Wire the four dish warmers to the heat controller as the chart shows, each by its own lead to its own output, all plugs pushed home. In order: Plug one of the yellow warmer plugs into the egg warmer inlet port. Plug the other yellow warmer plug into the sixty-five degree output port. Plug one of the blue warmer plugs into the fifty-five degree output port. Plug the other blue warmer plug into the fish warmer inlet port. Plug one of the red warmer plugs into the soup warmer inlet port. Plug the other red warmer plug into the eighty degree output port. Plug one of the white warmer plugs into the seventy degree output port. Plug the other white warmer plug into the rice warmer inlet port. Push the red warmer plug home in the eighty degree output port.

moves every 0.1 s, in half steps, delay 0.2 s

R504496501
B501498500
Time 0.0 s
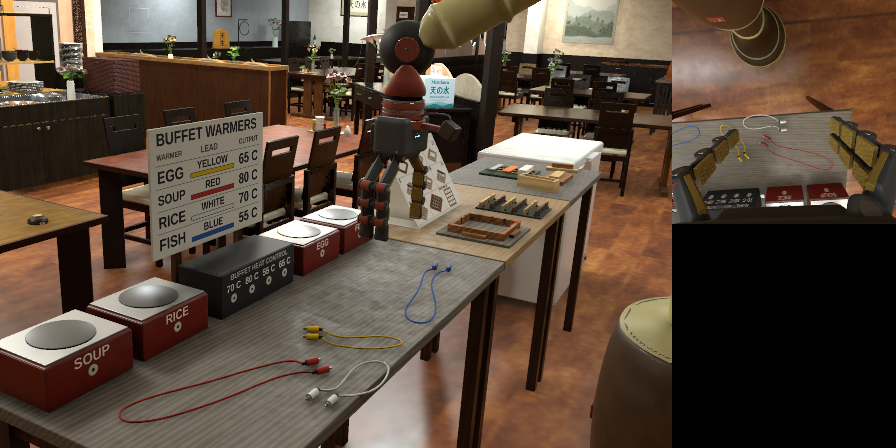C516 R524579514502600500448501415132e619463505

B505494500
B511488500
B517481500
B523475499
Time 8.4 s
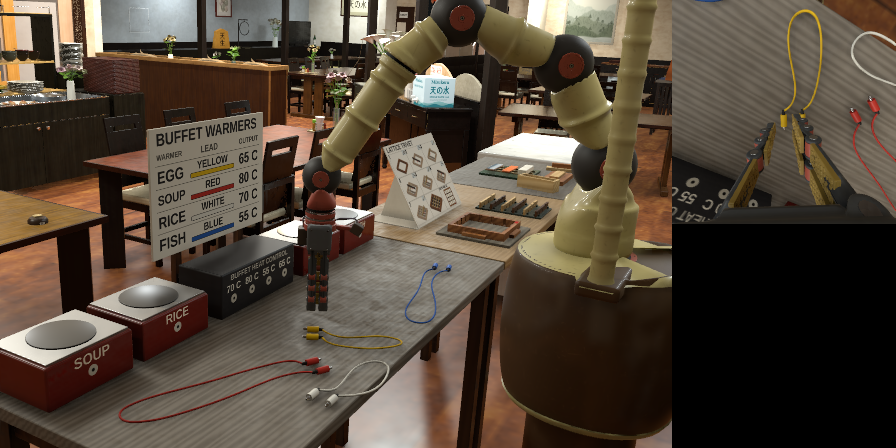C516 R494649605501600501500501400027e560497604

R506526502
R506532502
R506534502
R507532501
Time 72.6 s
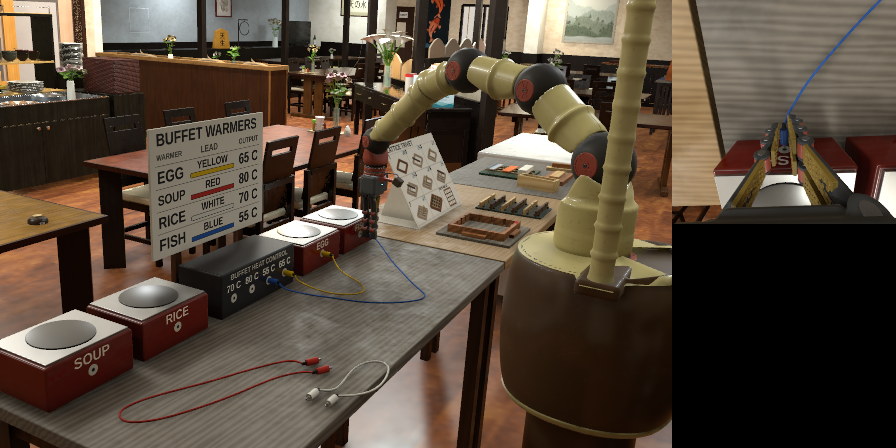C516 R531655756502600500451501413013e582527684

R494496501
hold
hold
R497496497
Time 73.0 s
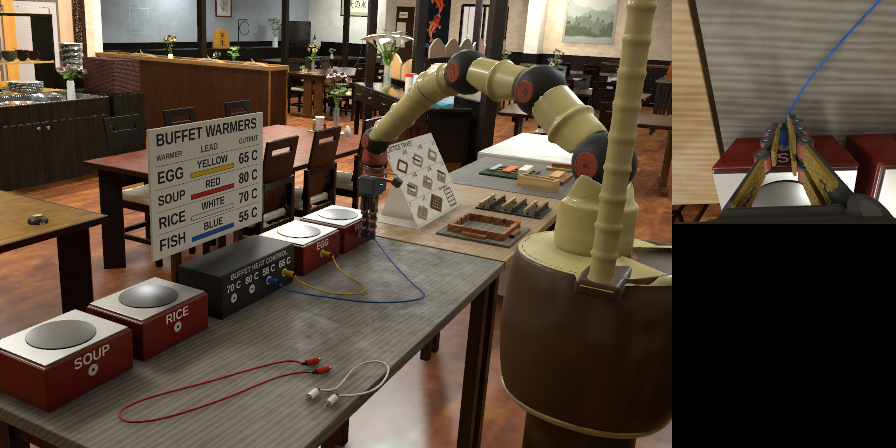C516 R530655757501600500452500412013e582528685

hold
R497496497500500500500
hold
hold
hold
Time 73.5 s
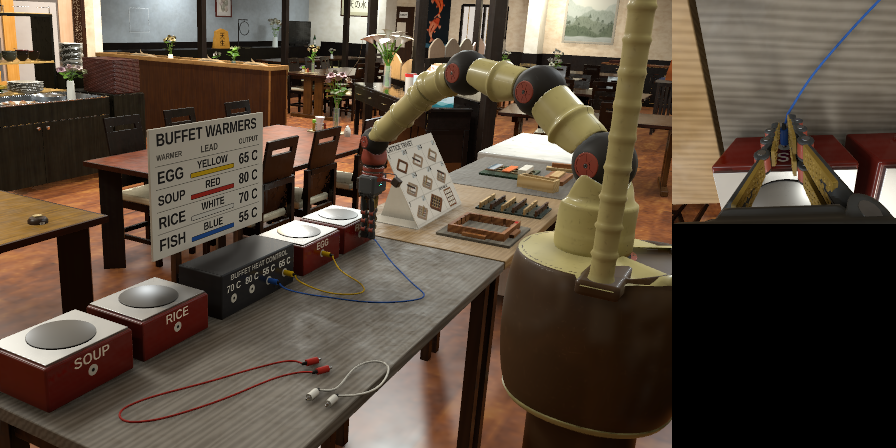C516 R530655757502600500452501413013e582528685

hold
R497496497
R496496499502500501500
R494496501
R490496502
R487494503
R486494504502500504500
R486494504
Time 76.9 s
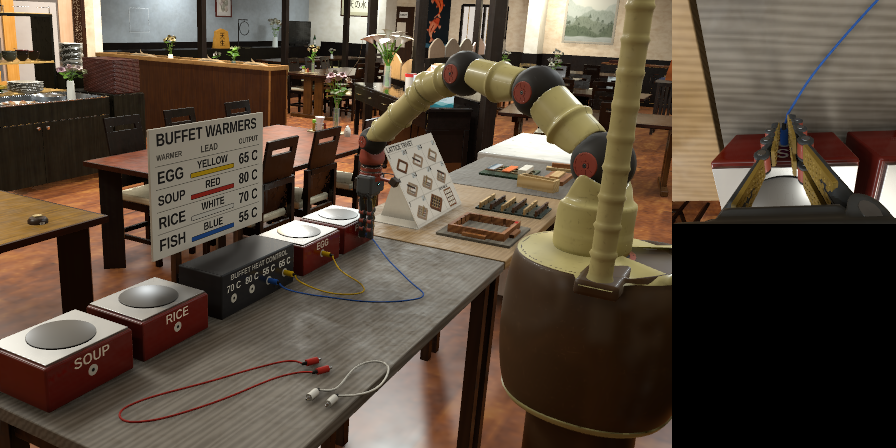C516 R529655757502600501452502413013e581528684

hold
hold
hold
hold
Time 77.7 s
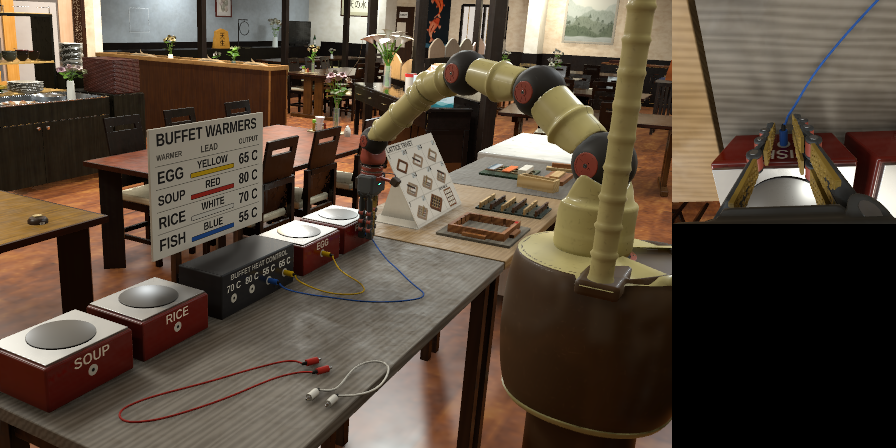C516 R529655757501600500452501413028e582528685

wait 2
R501492496
R503488497
R505478494
R509468492
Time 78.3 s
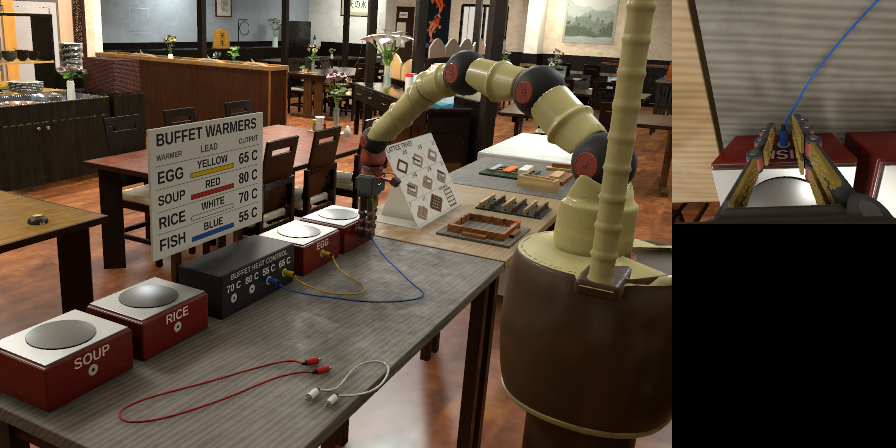C516 R529654757501600500452501413028e582527684

R513454487500502500500
R518446481500506500500
R525452463500514500500
R529462446500522500500
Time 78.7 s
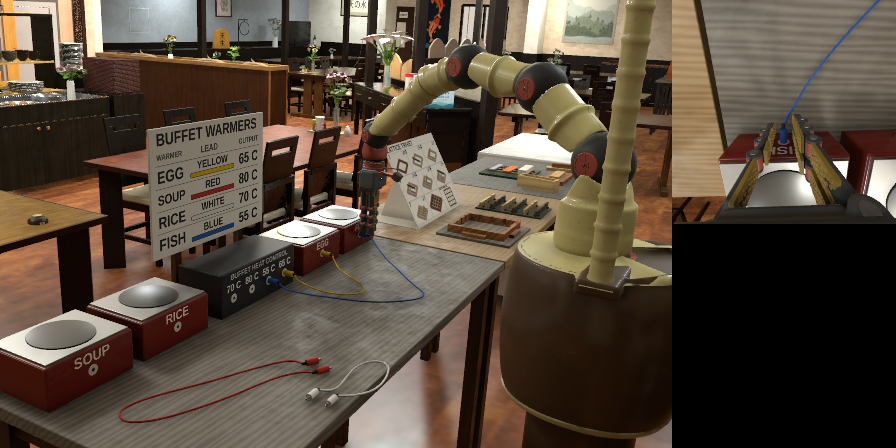C516 R531648755501600500451501413028e584520682

R523478431498532499500
R514488426498536499500
R508494424498540499500
R507494425498540499500
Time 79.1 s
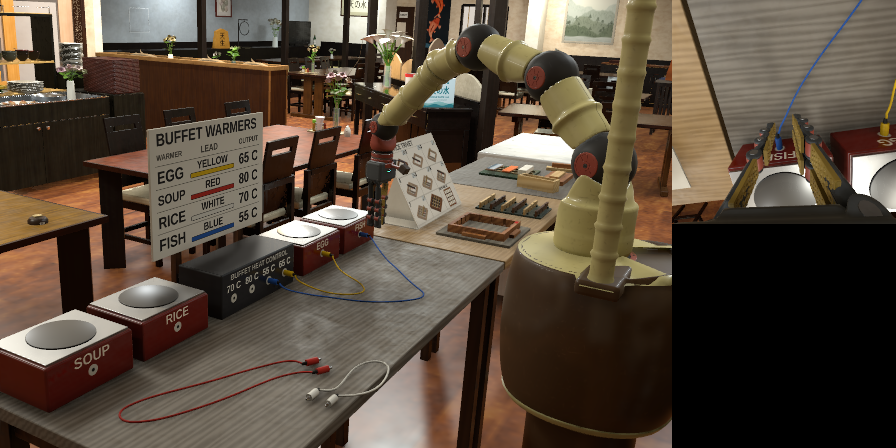C516 R536642745501600500436501423028e587509675

R508492427498540499500
R508494427498540499500
R507494425500540500500
R504494426500540500500
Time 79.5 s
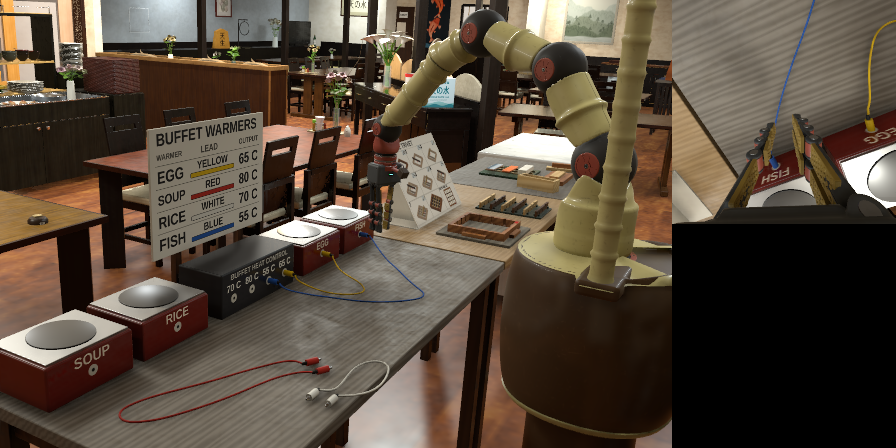C516 R537642731502600499418501443028e588502668

R504492426498538499500
R504494426498538499500
R505496424497540500500
R504496426499540502500
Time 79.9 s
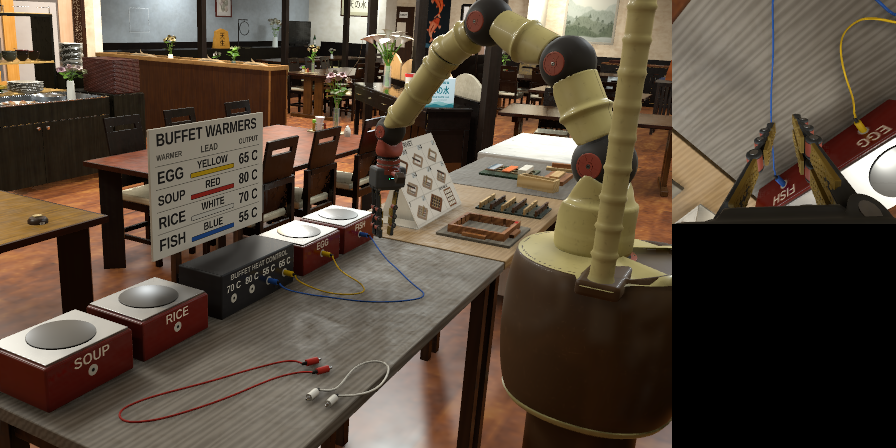C516 R537641717502600499405501468028e588496660

R506496427500540500500
R504498426500540500500
R504500423498540499500
R505500424497540500500
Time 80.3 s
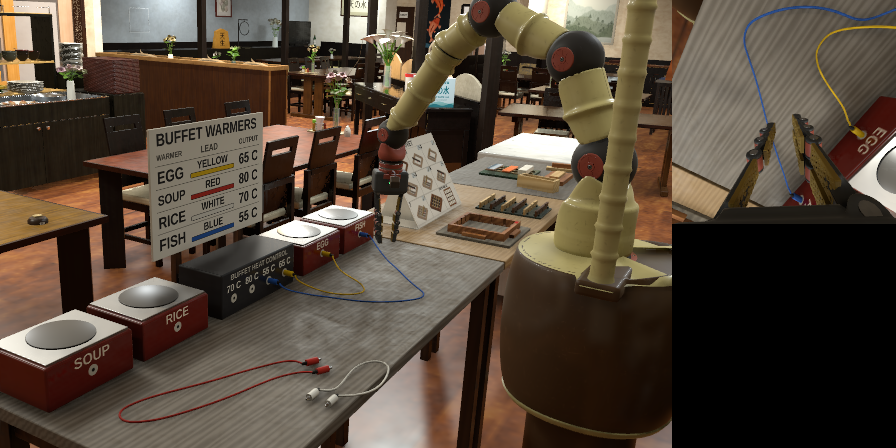C516 R538641702501600499400501495028e588491652

R508498427499540502500
R509494430499540502500
R508494427498538499500
R506494427498538499500
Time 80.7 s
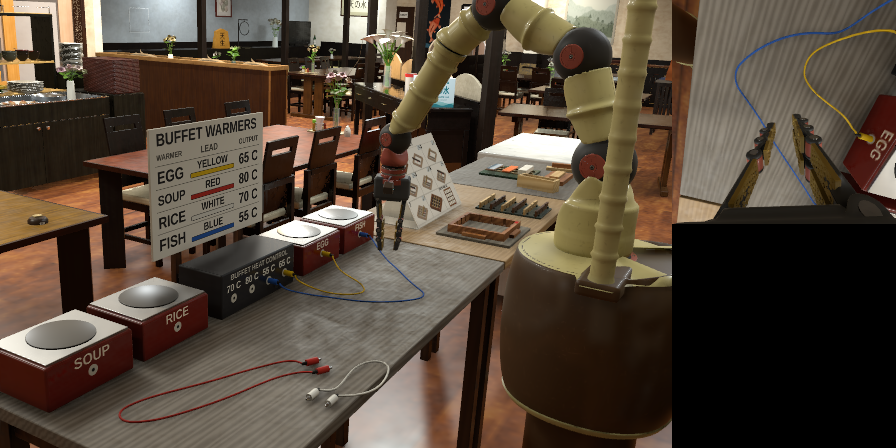C516 R539641688500600499403501523028e589487645

R503496427500540500500
R503498430499540502500
R507500428497540500500
R507500428497540500500
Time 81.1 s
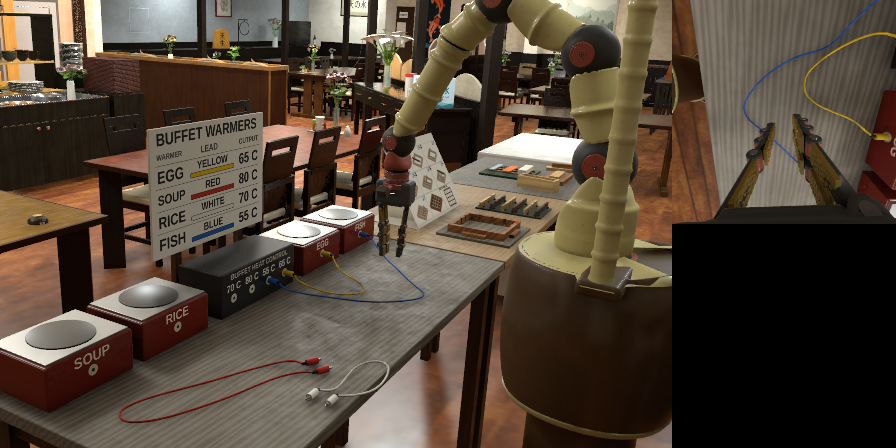C516 R540641674500600499413501549028e589484637

R505498431500538500500
R505498437500534500500
R503498446499530502500
R504498454497526500500
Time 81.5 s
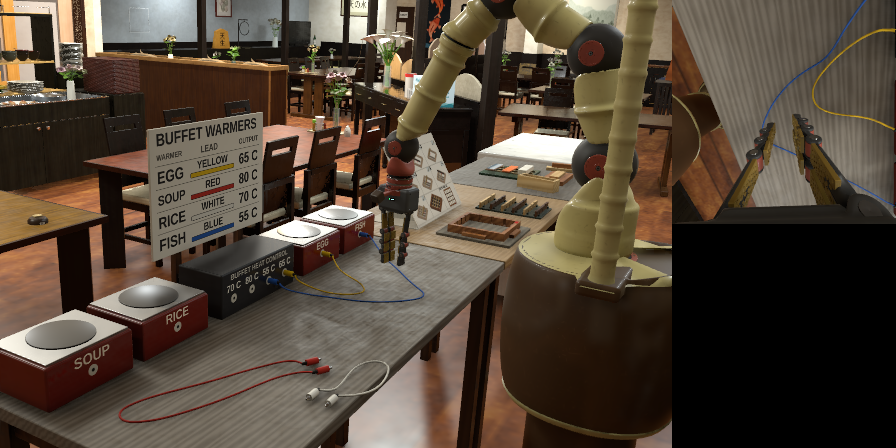C516 R540641660500600499429501570028e589482630

R505496465497520500500
R505496475497516500500
R504494485499512502500
R503494490
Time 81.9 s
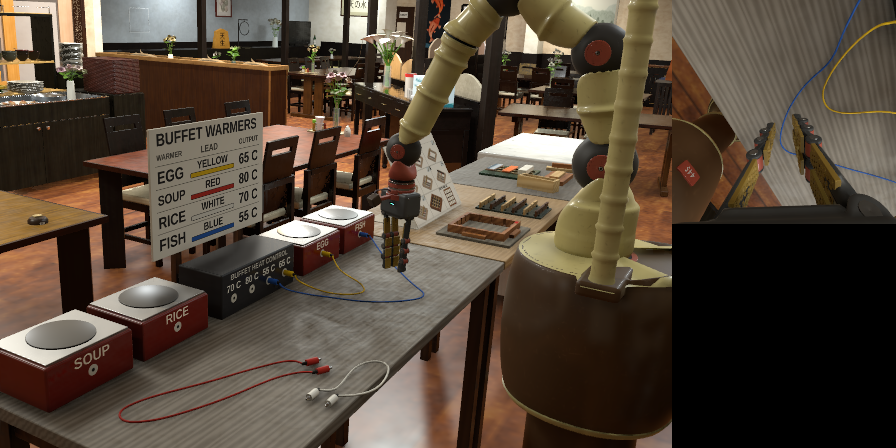C516 R541641651499600498441501581028e589481626

R502494494500502500500
hold
hold
hold
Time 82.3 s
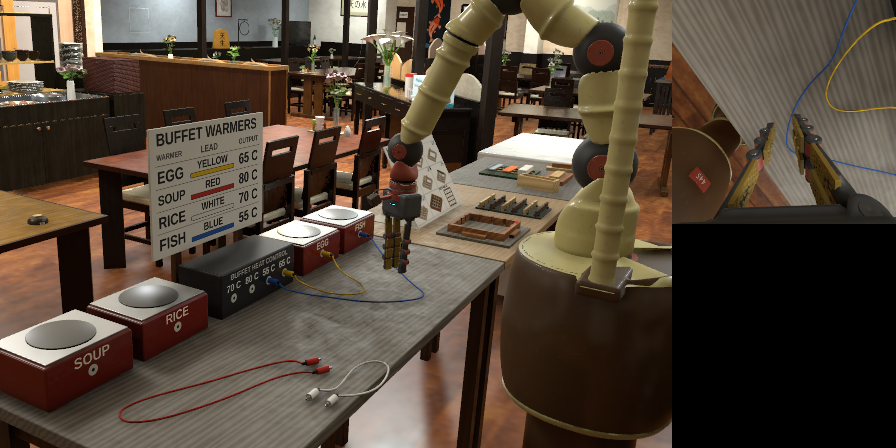C516 R541641649499600498445501584028e589481625

hold
hold
R505498504
hold
hold
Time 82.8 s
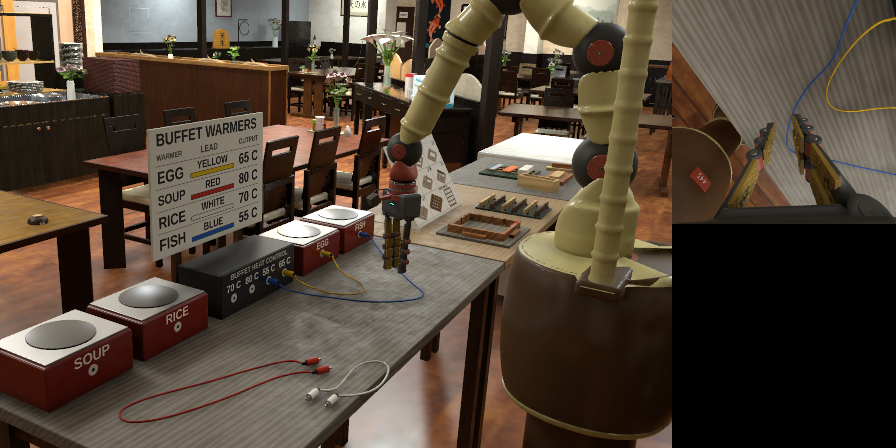C516 R541641649499600498445501584028e589481625

hold
B500502500
B500507500
R503496500 B500515500
B500525500
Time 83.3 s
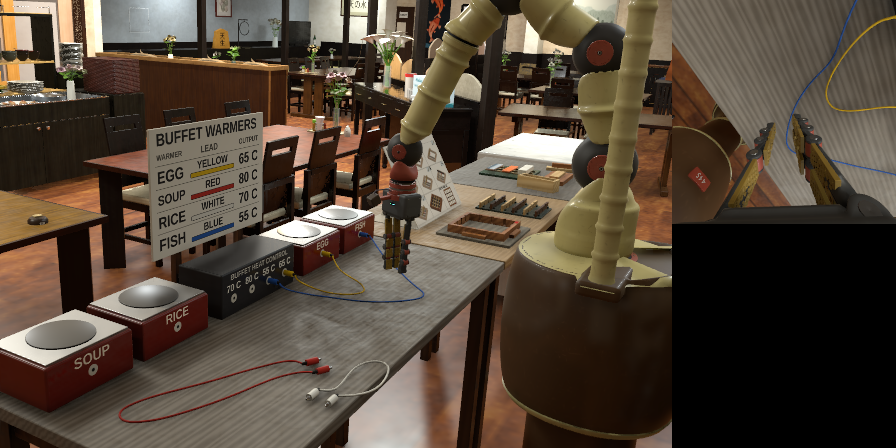C516 R541641649499600498445501584028e589481625

B500534500
B500542500
B500549500
B500556500
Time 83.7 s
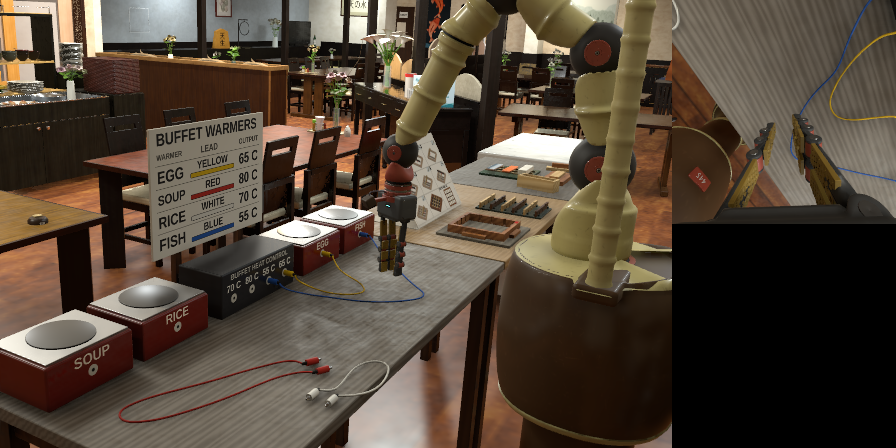C516 R535641640499600498445502584028e582481614

B500561499
B500564499
B500567500
B500568500
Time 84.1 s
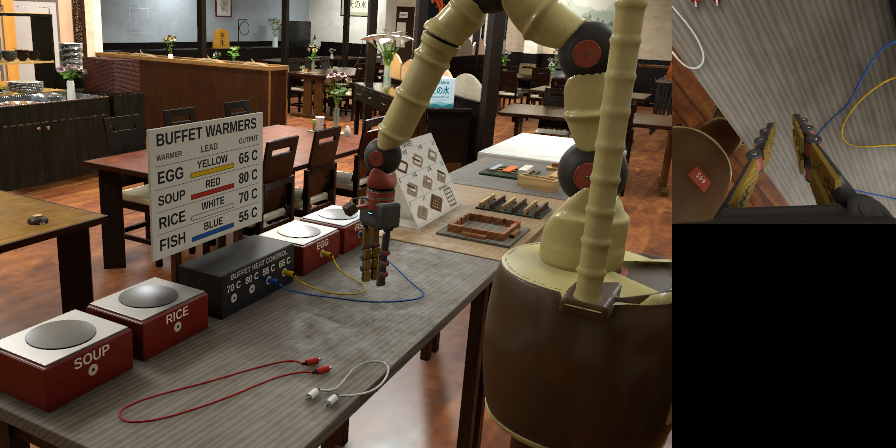C516 R523641621499600498445501584028e570481595

B500568500
B500566500
B500563500
B500558500
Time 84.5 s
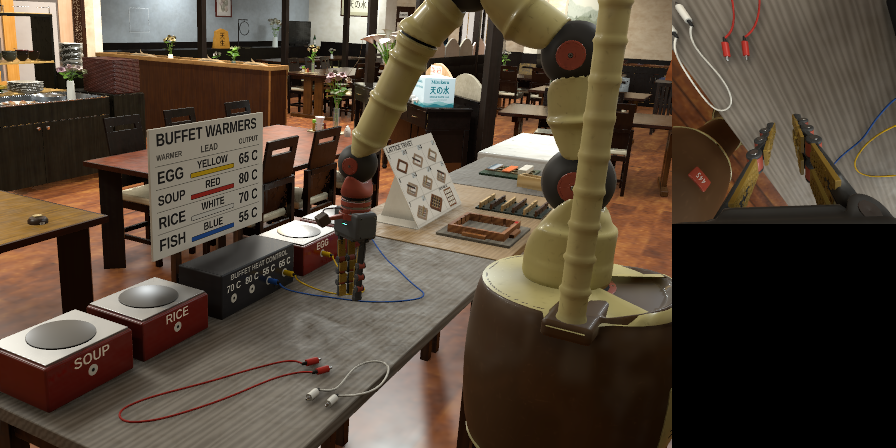C516 R509641598499600498445501584028e555481572

B500553500
B500547500
B500539500
B500530500
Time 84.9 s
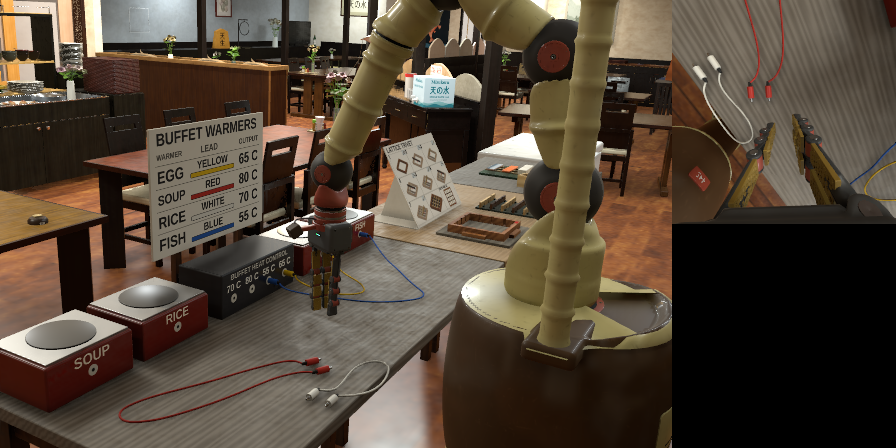C516 R496641579499600498445501584028e544481554

B500521500
B500512500
hold
hold
